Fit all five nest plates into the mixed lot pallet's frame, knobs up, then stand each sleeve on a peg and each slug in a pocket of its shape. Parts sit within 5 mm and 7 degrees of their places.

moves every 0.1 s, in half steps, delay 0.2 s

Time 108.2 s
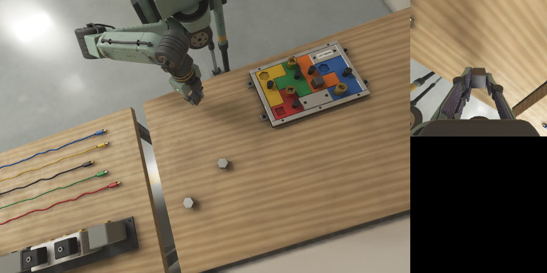C571 R465667336500600499448500414028e387634371

R592494482499464499500
R588496480499464499500e568502415
R583498485499464499500
R585502486500464500500
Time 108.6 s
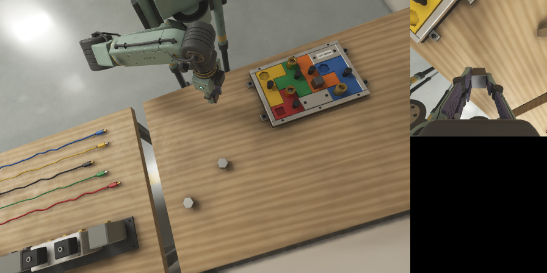C571 R482664333500600500469500405028e401631352

R588502489500464500500
R591500486499464499500e579494449
R592502485499464499500
R595502485499464499500
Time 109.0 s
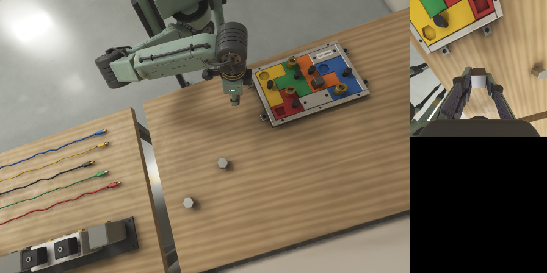C571 R500665330499600500494500400028e418631339

R593500483499468499500e585496463
R591500483500470497500
R582510486500478497500
R568528489499486499500e558510482
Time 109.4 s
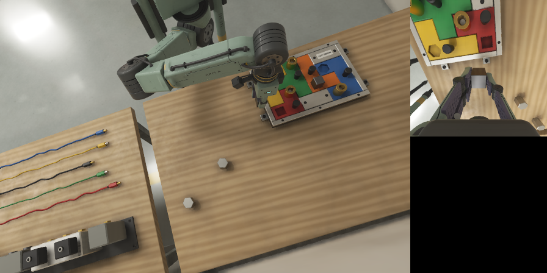C571 R523665326500600500522500403028e437630330

R541544493499492499500
R513550496
R499542499
R497526500
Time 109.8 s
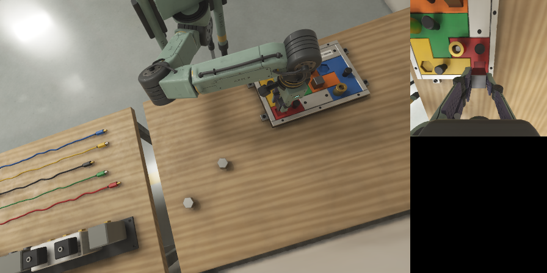C571 R533673324500600500529500404028e445634327

R500510500
R500502500
hold
hold
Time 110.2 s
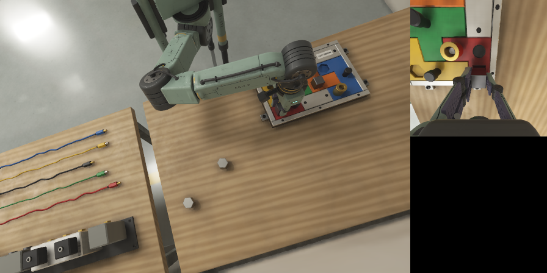C571 R532677324500600500529500404028e444636326

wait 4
R501500499e500492503
R503502500
R503502500
R500504500
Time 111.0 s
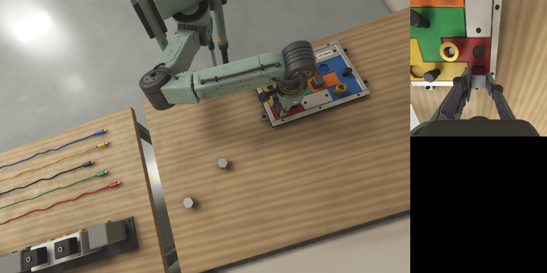C571 R533677324500600500529500404028e444635326

R499506501
R499504501
hold
hold
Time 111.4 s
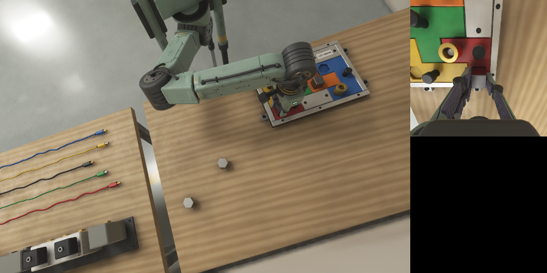C571 R533678325500600500529500404028e444636326

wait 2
R501498499
hold
R501500499
hold
R500502500
R500502500
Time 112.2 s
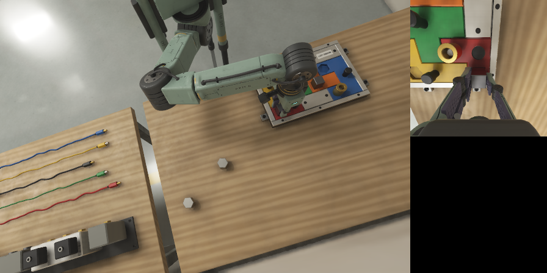C571 R533678324500600500529500404028e444636326

R500502500
hold
hold
hold
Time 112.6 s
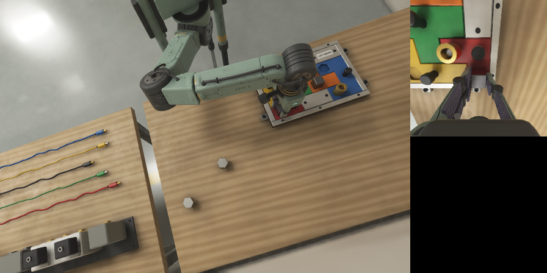C571 R533679324500600500529500404028e444636326

hold
hold
R500500500
R500502500
R500502500
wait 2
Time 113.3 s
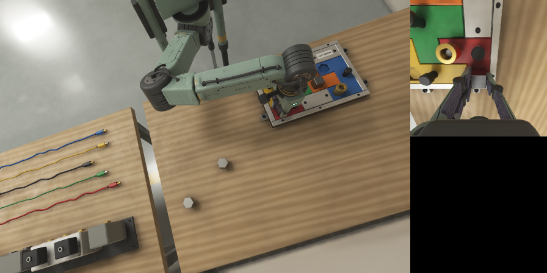C571 R533680324500600500529500404028e444637326

hold
hold
hold
R500500500500500500526
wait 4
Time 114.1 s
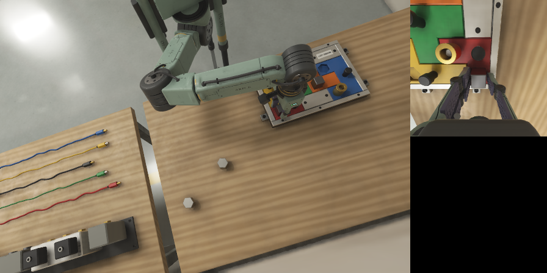C571 R533680324500600500529500404044e444637326

hold
hold
hold
R500484500
R499464499
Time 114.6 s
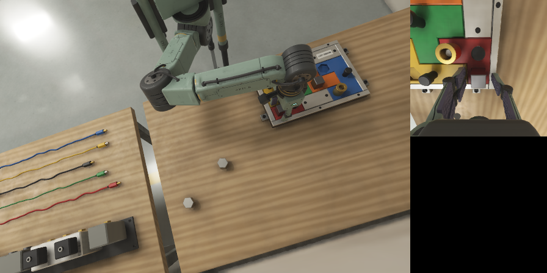C571 R533680324500600500529500404054e444637326

R494442494
R486432486500502500500e497468514
R465450467
R445476448500504500505
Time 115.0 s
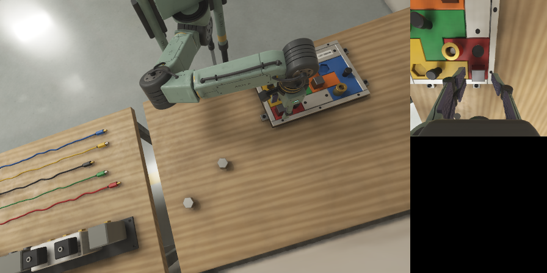C571 R532671323501600500529500404054e445632328

R432496435500506500500e449512508
R428500433499506501500
R428502433499506501497
R429504432500506500500e458514508
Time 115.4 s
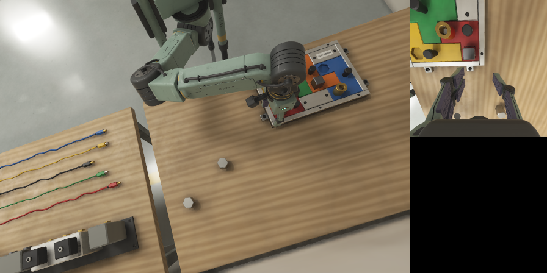C571 R520666312501600500526500403059e435634329

R432506435500506500500
R431502436499506501500
R429500435499508501500e470506510
R431498433499508501500
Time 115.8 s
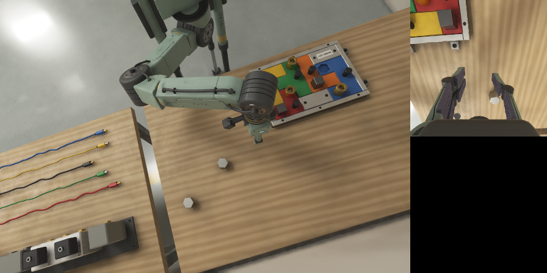C571 R503666296501600500521500402056e426638331

R429498432499508501500
R431500431500506500500e486504506
R431502431500506500500
R432502432499506501500
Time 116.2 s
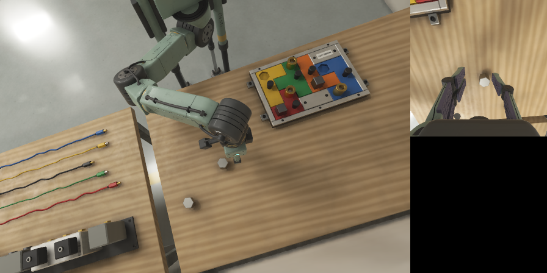C571 R488666281501600500516500401056e422639333

R429504432499506501500e497504500
R431502433499506501500
R432498435499506501500
R435498435499506501500
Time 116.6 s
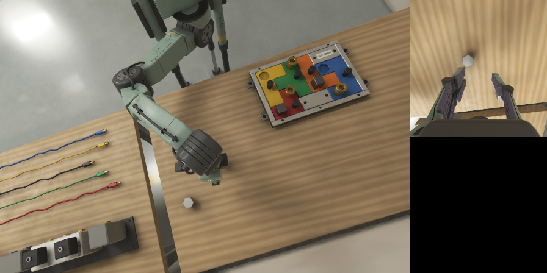C571 R473667267501600500511500401056e421640332

R437502433497504500500e523496492
R437512436497504500500
R453538453
R470562470
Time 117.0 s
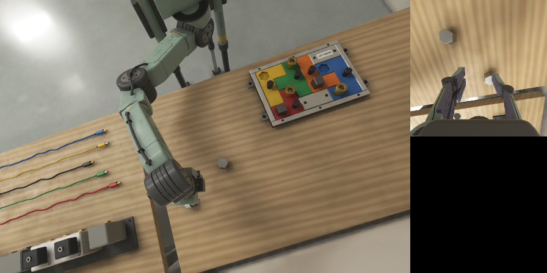C571 R460667255501600500508500400056e426640330

R486572483
R494566492e479528501
R500548497
R501528499
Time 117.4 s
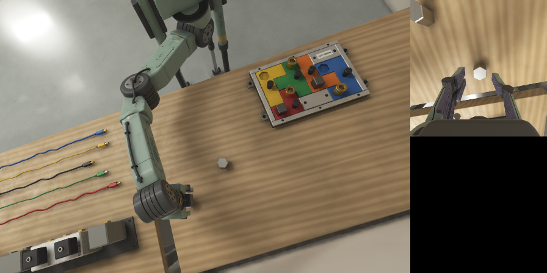C571 R454680249501600500507500400056e423647329

R501512499
hold
hold
hold
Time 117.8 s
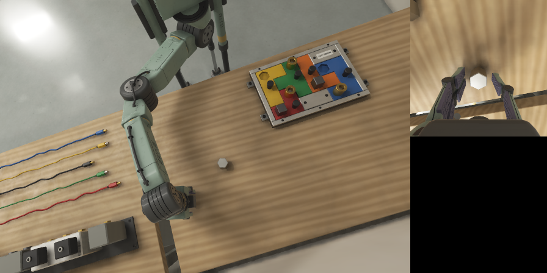C571 R455685249501600499507499400056e422649329

hold
R500500500500500500460
R500500500500500500460
R500500500500500500460
R500500500500500500460
R500500500500500500460
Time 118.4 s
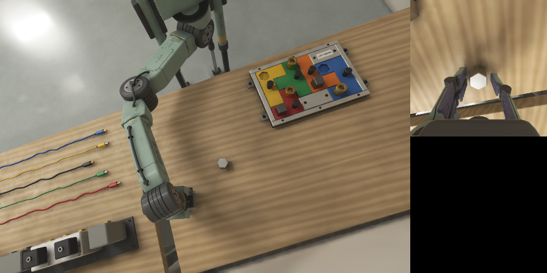C571 R455685249501600499507499400037e422649329

hold
hold
hold
hold
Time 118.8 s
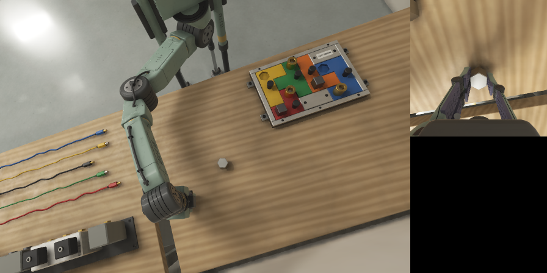C571 R455685249501600499507499400032e422649329

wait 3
R501484501
R500462503
R500432503
R504414504
R527414521e523452506
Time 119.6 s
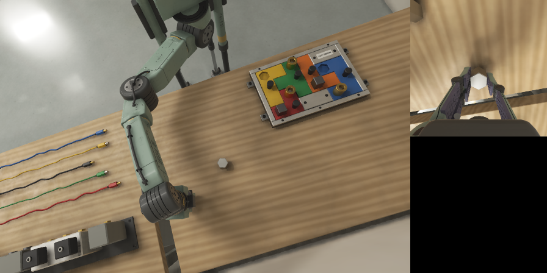C571 R454680249501600499507499400032e424646329

R551432545
R566462564501502501500
R572484572500504500500e476492515
R572496575501506499500
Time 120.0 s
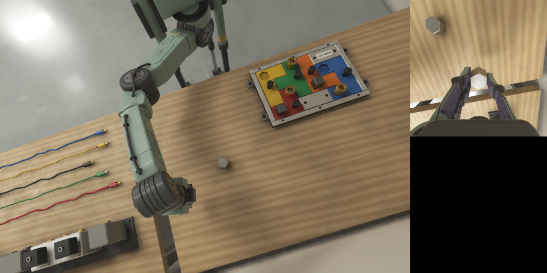C571 R462664255500600499507499400032e425638331

R571498577501506499500
R572500575501506499500e492496506
R572502575503506500500
R572502572503506500500e504492501
